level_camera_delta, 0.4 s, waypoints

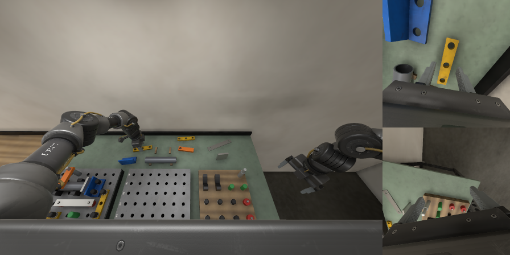R 451 585 183, 0 100 0, 42 0 -91, 110. L -346 775 455, 0 100 -1, -19 1 98, 50. Base. Head 0 51. Camera 812, 0 78 63, 100 0 0

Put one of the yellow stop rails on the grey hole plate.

R500500500 L501525500501500500500 B500500500
